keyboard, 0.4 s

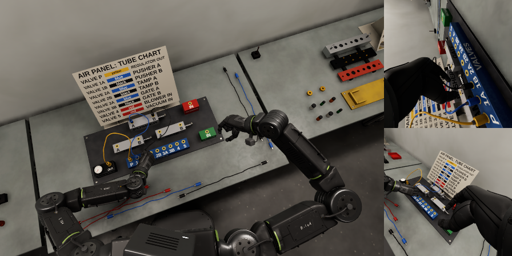R 109 841 282, -32 90 -28, -65 0 76, 14, tips 12 21 105, 13 58 105, 5 37 62, -8 34 56, -18 33 50. L -230 1118 275, -45 67 59, -77 4 -64, 13, tips 13 -21 104, 12 -58 105, 5 -36 62, -8 -34 55, -18 -33 50. Base. Camera 1220, -1 94 35, 100 1 0

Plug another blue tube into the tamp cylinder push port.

L> d21 r35 s20 k17 e1 l14
